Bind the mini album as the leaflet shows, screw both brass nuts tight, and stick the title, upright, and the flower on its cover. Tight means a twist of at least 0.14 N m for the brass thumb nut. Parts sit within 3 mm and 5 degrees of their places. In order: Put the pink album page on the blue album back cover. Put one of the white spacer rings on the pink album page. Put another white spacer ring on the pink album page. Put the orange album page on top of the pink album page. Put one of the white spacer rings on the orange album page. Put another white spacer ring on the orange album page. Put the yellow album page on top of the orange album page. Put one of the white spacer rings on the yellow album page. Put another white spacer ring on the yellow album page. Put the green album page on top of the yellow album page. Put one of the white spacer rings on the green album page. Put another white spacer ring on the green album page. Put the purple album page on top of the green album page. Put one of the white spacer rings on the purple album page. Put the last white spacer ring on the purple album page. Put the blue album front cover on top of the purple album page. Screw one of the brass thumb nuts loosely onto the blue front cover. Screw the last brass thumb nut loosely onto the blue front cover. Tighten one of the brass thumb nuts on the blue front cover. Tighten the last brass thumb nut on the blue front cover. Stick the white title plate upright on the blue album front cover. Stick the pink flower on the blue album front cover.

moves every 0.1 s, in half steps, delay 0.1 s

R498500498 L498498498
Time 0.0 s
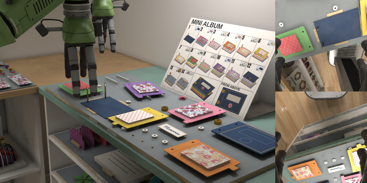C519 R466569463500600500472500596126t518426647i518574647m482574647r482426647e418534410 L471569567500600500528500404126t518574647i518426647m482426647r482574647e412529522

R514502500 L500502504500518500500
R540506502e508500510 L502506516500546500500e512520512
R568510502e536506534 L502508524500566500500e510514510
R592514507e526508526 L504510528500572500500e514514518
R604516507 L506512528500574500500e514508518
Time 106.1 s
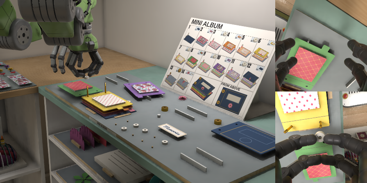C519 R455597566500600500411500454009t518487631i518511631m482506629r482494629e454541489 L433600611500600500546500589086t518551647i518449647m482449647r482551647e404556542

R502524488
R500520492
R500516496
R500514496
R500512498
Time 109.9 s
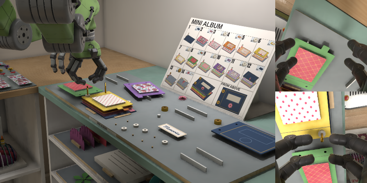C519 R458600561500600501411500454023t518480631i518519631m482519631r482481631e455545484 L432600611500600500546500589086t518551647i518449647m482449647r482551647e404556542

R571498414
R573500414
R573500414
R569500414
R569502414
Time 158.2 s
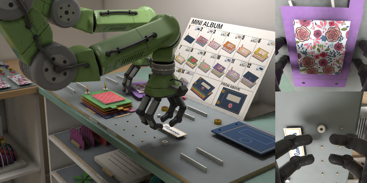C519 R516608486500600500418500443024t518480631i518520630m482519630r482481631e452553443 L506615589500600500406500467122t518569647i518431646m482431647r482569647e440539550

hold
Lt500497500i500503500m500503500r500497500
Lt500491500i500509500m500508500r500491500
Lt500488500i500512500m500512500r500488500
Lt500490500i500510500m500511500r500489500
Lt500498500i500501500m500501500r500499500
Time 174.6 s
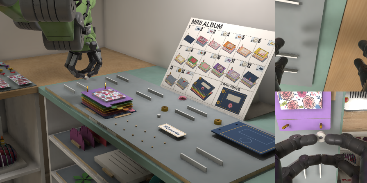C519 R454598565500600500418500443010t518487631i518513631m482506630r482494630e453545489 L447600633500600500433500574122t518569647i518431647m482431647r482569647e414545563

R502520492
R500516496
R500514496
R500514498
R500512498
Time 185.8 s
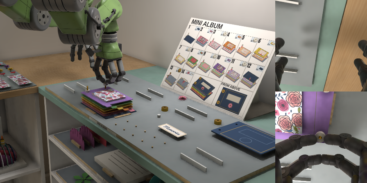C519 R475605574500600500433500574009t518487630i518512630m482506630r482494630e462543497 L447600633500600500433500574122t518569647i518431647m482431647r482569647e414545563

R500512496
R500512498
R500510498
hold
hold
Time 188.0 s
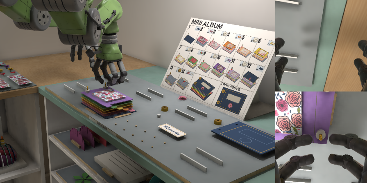C519 R475604573500600500433500574023t518480630i518520630m482519630r482481631e462543497 L447600633500600500433500574122t518569647i518431647m482431647r482569647e414545563

R574480432500470500500
R587492423498466500500
R591498421498464500500
R591500421498462500500
R591502421498462500500
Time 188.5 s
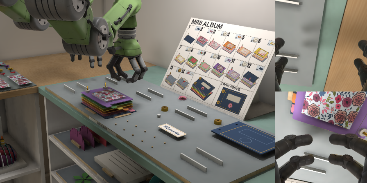C519 R493599558500600501416499554023t518480630i518520630m482519630r482481631e468547485 L447600633500600500433500574122t518569647i518431647m482431647r482569647e414545563

R591500421498462498500
R591500421498464498500
R589500421498464498500
R589500421500464500500
R591500421500462500500
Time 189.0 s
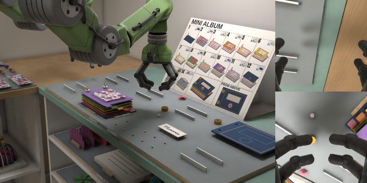C519 R517599538500600500403500523023t518480630i518520630m482519630r482481631e474549474 L447600633500600500433500574122t518569647i518431647m482431647r482569647e414545564

R591500421498462498500
R589500421498464498500
R587500421498464498500
R589498423500464498500
R589498423500464498500
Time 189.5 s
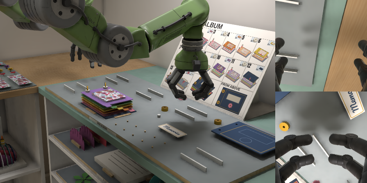C519 R541599517499600500401499489023t518480630i518520630m482519630r482481631e482548468 L447600633500600500433500574122t518569647i518431647m482431647r482569647e414545564

R589500421500464498500
R589500421500464498500
R589498423500462498500
R582496427498464498500
R572498434498470498500
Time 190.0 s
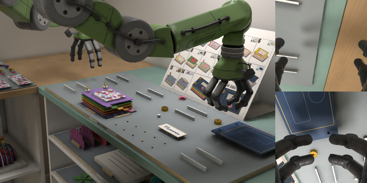C519 R564600497500600501410500457023t518480630i518520630m482519630r482481631e495543463 L447600633500600500433500574122t518569647i518431647m482431647r482569647e414545563

R552498452500478498500
R524498476
hold
hold
hold
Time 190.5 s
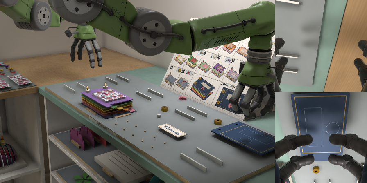C519 R576600487500600500418500443023t518480630i518520630m482519630r482481631e503539461 L448600633500600500433500574122t518569647i518431647m482431647r482569647e414545563

hold
hold
R498500502
hold
hold
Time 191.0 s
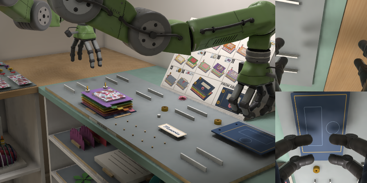C519 R575600487500600500418500443023t518480630i518520630m482519630r482481631e502539461 L447600633500600500433500574122t518569647i518431647m482431647r482569647e414545563

hold
Rt500498502i500502502m500502502r500498502
Rt500487511i500513511m500514511r500487511
Rt500469517i500533517m500534517r500467517
Rt500457514i500542514m500543514r500457514
Rt500462506i500538506m500538506r500462506
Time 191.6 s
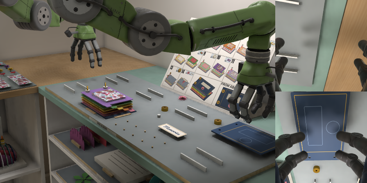C519 R575600487500600500418500443064t519460645i518540645m482540645r482460645e502539461 L447600633500600500433500574122t518569647i518431647m482431647r482569647e414545563

Rt500474499i500526499m500526499r500474499
hold
Ri500506499m500506499
hold
Rr500499500
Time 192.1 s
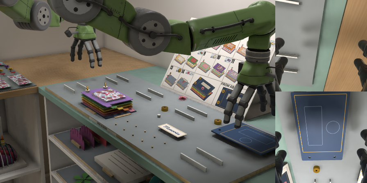C519 R575600487500600500418500443126t519426646i518573646m482574646r482427647e502539461 L447600633500600500433500574122t518569647i518431647m482431647r482569647e414545563

hold
R498510498t500502500i500498500m500498500r500501500
R498530498r500502500
R498546500
R498550500
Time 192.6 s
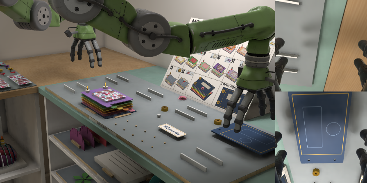C519 R575604487500600500418500443126t519428646i518572646m482572647r482428647e502540461 L447600633500600500433500574122t518569647i518431647m482431647r482569647e414545563

R498544498500500498500
R498538498
R498526498
hold
R498502498
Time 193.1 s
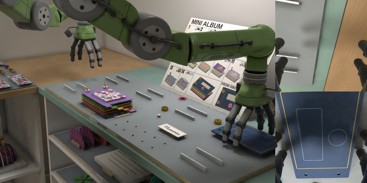C519 R575614487500600500418500443126t519428646i518572646m482572646r482428647e503542461 L447600633500600500433500574122t518569647i518431647m482431647r482569647e414545563

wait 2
Rt500506500i500494500m500494500r500506500
Rt500511500i500488500m500488500r500511500
Rt500512500i500488500m500488500r500512500
Rt500504501i500499501m500499501r500501501
Rt500502502i500492503m500493503r500507503
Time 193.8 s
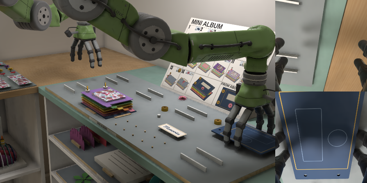C519 R575614487501600500418500443113t519436646i518564646m482564646r482435646e503542461 L447600633500600500433500574122t518569647i518431647m482431647r482569647e414545563

Rt500507503i500483504m500483504r500516504
Rt500511503i500478503m500478503r500520503
Ri500481503m500481503
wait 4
R498494498
R498488498
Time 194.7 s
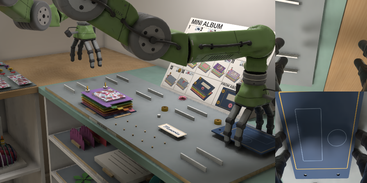C519 R575614487501600500418500443111t519436648i518563648m482563648r482436648e503542461 L447600633500600500433500574122t518569647i518431647m482431647r482569647e414545563

R500482498
R500478500
R498482500
hold
R498496498
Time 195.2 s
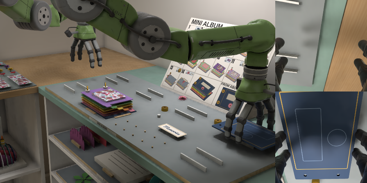C519 R575610487501600500418501443111t519436648i518563648m482563648r482436648e502542461 L447600633500600500433500574122t518569647i518431647m482431647r482569647e414545563

hold
hold
hold
R484482508
R466464518498500500500
R450450526
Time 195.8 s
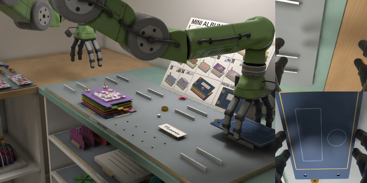C519 R573608489501600500418500443111t519436648i518563648m482563648r482436648e501542461 L448600633500600500433500574122t518569647i518431647m482431647r482569647e414545563

R440448534498500500500
R424460541
R412476547500500500500
R406490553
R404496555r500521503
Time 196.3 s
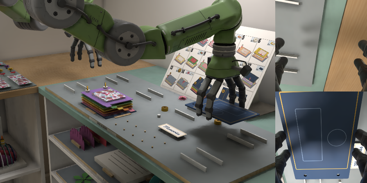C519 R555598499502600499418501443111t519436648i518563648m482563648r482436648e488545462 L447600633500600500433500574122t518569647i518431647m482431647r482569647e414545563

R402500555
R402500555
R402500555
R402500553
R402500553
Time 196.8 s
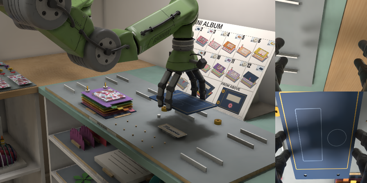C519 R529598514502600499418501443111t519436648i518563648m482563648r482436648e474549462 L447600633500600500433500574122t518569647i518431647m482431647r482569647e414545564

R402500555
R402500555
R404500553500502502500
R404498553
R404498553
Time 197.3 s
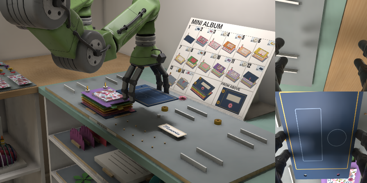C519 R504598529502600498417501444111t519436648i518563648m482563648r482436648e466551464 L447600633500600500433500574122t518569647i518431647m482431647r482569647e414545564

R404502551
R410504549e482494524
R426506542e492492514 Le502504504
R444506530e490496518
R470506514
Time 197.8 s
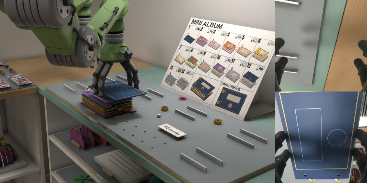C519 R481600542502600498417500444111t519436648i518563648m482563648r482436648e461550470 L447600633500600500433500574122t518569647i518431647m482431647r482569647e414545564

R490500504
hold
hold
hold
R500498498
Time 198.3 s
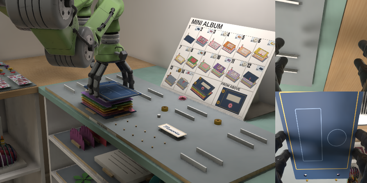C519 R479600544501600498417500444111t519436648i518563648m482563648r482436648e460550471 L447600633500600500433500574122t518569647i518431647m482431647r482569647e414545564

R502498498
hold
hold
R500498496
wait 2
R492498510
R482500522
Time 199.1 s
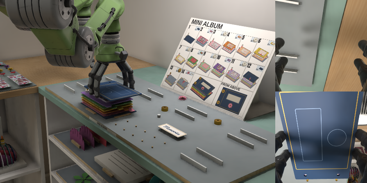C519 R479600544501600498417500444111t519436648i518563648m482563648r482436648e460550471 L447600633500600500433500574122t518569647i518431647m482431647r482569647e414545564

R478500528
R480502526
R488500516
hold
hold
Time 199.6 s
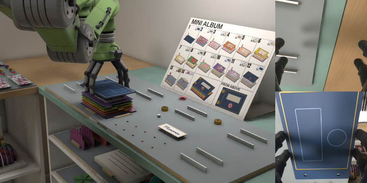C519 R475601550502600498417500444111t519436648i518563648m482563648r482436648e460549476 L447600634500600500433500574122t518569647i518431647m482431647r482569647e414545564

R500496496502500500500
hold
hold
R500504498
R500510498
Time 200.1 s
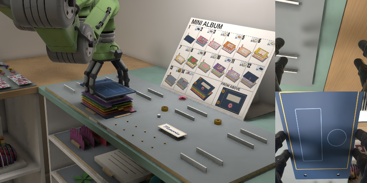C519 R475600550502600499417501444111t519436648i518563648m482563648r482436648e459549476 L447600633500600500433500574122t518569647i518431647m482431647r482569647e414545564

R500512496
R500510496
hold
hold
hold
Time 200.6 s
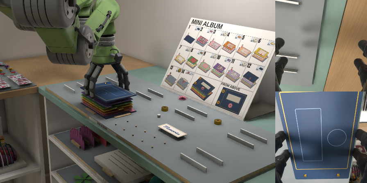C519 R475603550501600499417500444111t519436648i518563648m482563648r482436648e459550476 L447600633500600500433500574122t518569647i518431647m482431647r482569647e414545564

R500506498t500510502r500522503
R500514498
hold
R498502498
hold
hold
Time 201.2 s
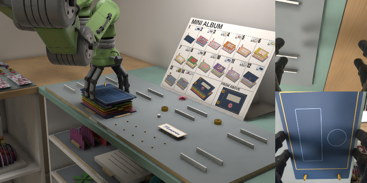C519 R475605550501600499417500444111t519436648i518563648m482563648r482436648e459551475 L447600633500600500433500574122t518569647i518431647m482431647r482569647e414545564

Rt500508501i500487502m500487502r500517503
Rt500503500i500496501m500496501r500506501
Rt500499500i500501500m500501500r500499500
Rt500499500i500501500m500501500r500499500
Rt500498500i500501500m500502500r500498500
Rt500498500i500502500m500502500r500498500
Rt500495500i500505500m500505500r500495500
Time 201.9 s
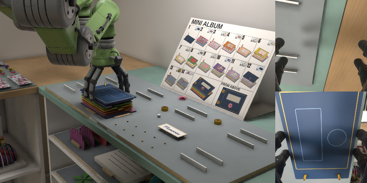C519 R475605550501600499417501444116t519433647i518565648m482565648r482434647e459551475 L447600633500600500433500574122t518569647i518431647m482431647r482569647e414545564

Rt500495500i500505500
Ri500504499m500504499
Rt500499499i500502499r500499499
Ri500502499m500502499
hold
R500496496r500499500
R500476496
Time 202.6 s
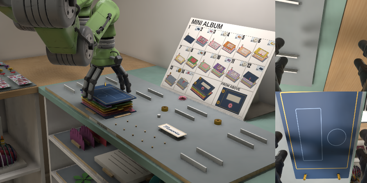C519 R475605550502600499417501444126t519428646i518572647m482571647r482429647e459551475 L447600633500600500433500574122t518569647i518431647m482431647r482569647e414545564

R502456496
R510446496500490500500
R520448492500478502500
R532464490500458502500
R540482490498440500500
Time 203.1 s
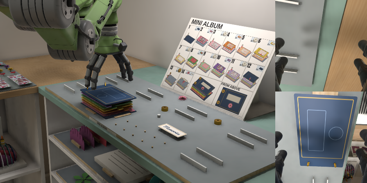C519 R478594550501600500424500435126t519428646i518572647m482572647r482428647e460548476 L447600633500600500433500574122t518569647i518431647m482431647r482569647e414545564

R546494488498430500500
R550496488500428500500
R550498486500428502500
R550500486500428500500
R550500486500428500500
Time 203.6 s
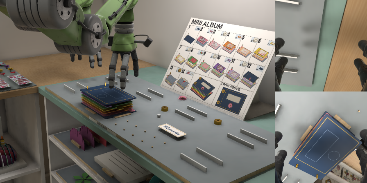C519 R491593547500600499478499402126t519428646i518572647m482572647r482428647e464544476 L447600633500600500433500574122t518569647i518431647m482431647r482569647e414545564

R550500484500428500500
R552498486502430500500
R550504486502430500500
R546508488502428500500
R544514488500432500500
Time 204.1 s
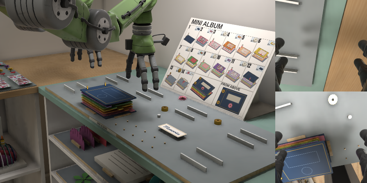C519 R504593544500600500542500409126t519428646i518572647m482572647r482428647e469541475 L447600633500600500433500574122t518569647i518431647m482431647r482569647e414545564

R552524486500454500500
R558538484500476500500
R552544486
R538540490502498498500
R520524492
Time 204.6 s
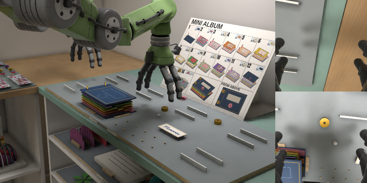C519 R518602541499600499567500426126t519428646i518572647m482572647r482428647e475540477 L447600633500600500433500574122t518569647i518431647m482431647r482569647e414545564

hold
hold
hold
Rt500503500i500497500m500497500r500502500
Rt500509500i500491500m500492500r500508500
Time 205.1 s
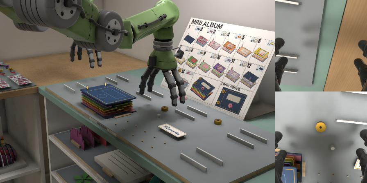C519 R519604541500600500567500426126t519428646i518572647m482572647r482428647e476541477 L447600633500600500433500574122t518569647i518431647m482431647r482569647e414545564

Rt500512500i500488500m500488500r500511500
Rt500510500i500489500m500489500r500511500
Rt500507500i500489500m500489500r500510500
Rt500505500i500489500m500489500r500511500
Rt500504500i500488500m500489500r500511500
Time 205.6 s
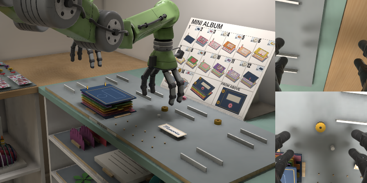C519 R519604541500600500567500426097t519443647i518556647m482556647r482443647e476542476 L447600633500600500433500574122t518569647i518431647m482431647r482569647e414545564

Rt500505500i500489500m500489500r500511500
Rt500507500i500488500m500488500r500511500
Rt500508500i500488500m500488500r500511500
Rt500509500i500488500m500488500r500511500
Rt500509500i500488500m500488500r500512500
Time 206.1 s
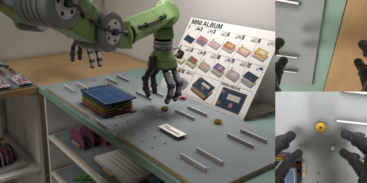C519 R519604541500600500567500426071t519452647i518539647m482539647r482459647e476542476 L447600633500600500433500574122t518569647i518431647m482431647r482569647e414545564

Rt500509500i500488500m500488500r500512500
Rt500510500i500495500m500494500r500512500
Rt500512500i500494500m500494500r500506500
Rt500512500m500496500r500505500
Rt500502499i500497499m500497499r500503499
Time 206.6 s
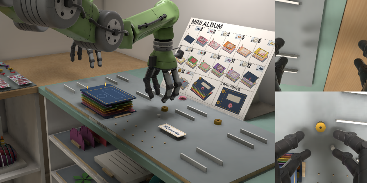C519 R519604541500600500567500426043t519468647i518527647m482527647r482474647e476542476 L447600633500600500433500574122t518569647i518431647m482431647r482569647e414545564

Rt500504499i500491498m500491498r500509498
Rt500503500i500499500m500499500r500501500
hold
Rt500504501
Rt500502500
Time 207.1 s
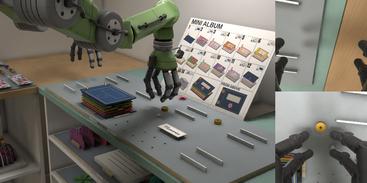C519 R519604541500600500567500426033t519474647i518523646m482523646r482477647e476542476 L447600633500600500433500574122t518569647i518431647m482431647r482569647e414545564

hold
hold
R500514498
R498530498
R498536498
R498534498
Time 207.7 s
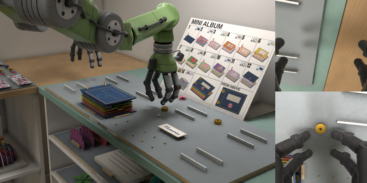C519 R519608541500600500567500426032t519476647i518523647m482524647r482476647e476542477 L447600633500600500433500574122t518569647i518431647m482431647r482569647e414545564

R500530498
R498524496
R498514496
hold
hold
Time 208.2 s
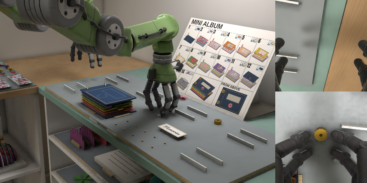C519 R519615541500600500567500426032t519476647i518523647m482524647r482476647e476544477 L447600633500600500433500574122t518569647i518431647m482431647r482569647e414545564

hold
Rt500505500i500495500m500495500r500506500
hold
Rt500505500i500495500m500495500
Rt500505500i500495500m500495500r500506500
Rt500505500i500495500m500495500r500506500
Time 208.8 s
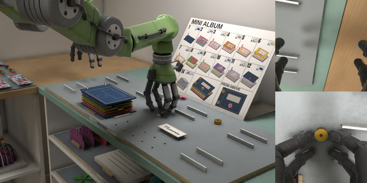C519 R519615541500600500567500426023t519481646i518519647m482519647r482481647e476544477 L447600633500600500433500574122t518569647i518431647m482431647r482569647e414545564

Rt500505500i500495500m500495500r500506500
Rt500499500i500499500m500495500r500506500
Rt500499500m500495500r500506500
Ri500500499m500495500r500506500
Rm500495500r500506500
